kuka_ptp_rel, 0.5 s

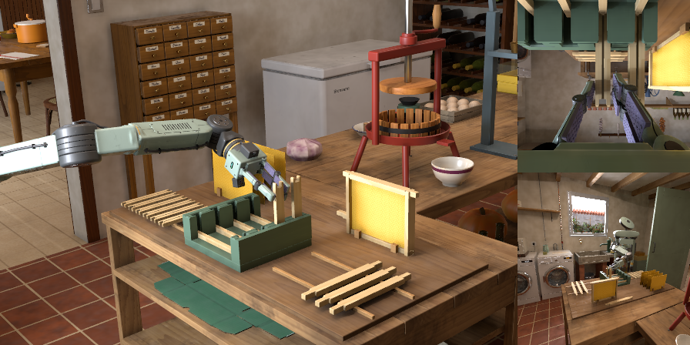R joints 40 106 -104 71 -135 86 -83, 955 -253 986, 43 -80 -42, 88 48 0, 29. Torso joints 615. Base. Camera 645 -1891 1583, 16 94 -31, 98 -18 -5

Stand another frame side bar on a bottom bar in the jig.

PTP_REL {A1 -0.30, A2 2.54, A3 1.97, A4 -1.65, A5 2.72, A6 1.01, A7 -2.47}
